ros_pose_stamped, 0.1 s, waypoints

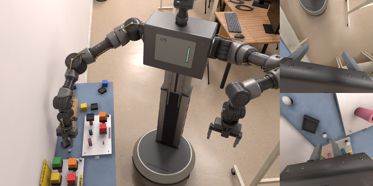R 606 -451 71, 27 7 -96, -26 97 0, 32. L 465 351 371, 0 0 -100, 0 100 0, 110. Base. Camera 1271 253 1359, -67 -26 -70, -38 93 2
right_pose: {position: {x: 0.6060, y: -0.4505, z: 0.0711}, orientation: {x: -0.128, y: 0.982, z: 0.018, w: 0.141}}
right_gripper: {position: 0.0322}
left_pose: {position: {x: 0.4648, y: 0.3511, z: 0.3714}, orientation: {x: 0.000, y: -1.000, z: 0.000, w: 0.000}}
left_gripper: {position: 0.1100}
base: {forward: 0.0000, left: 0.0000, turn_left: 0.000}

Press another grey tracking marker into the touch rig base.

right_pose: {position: {x: 0.6095, y: -0.4537, z: 0.0532}, orientation: {x: -0.118, y: 0.981, z: 0.019, w: 0.150}}
left_pose: {position: {x: 0.4646, y: 0.3514, z: 0.3713}, orientation: {x: 0.000, y: -1.000, z: 0.000, w: 0.000}}
base: {forward: -0.0002, left: -0.0001, turn_left: 0.001}
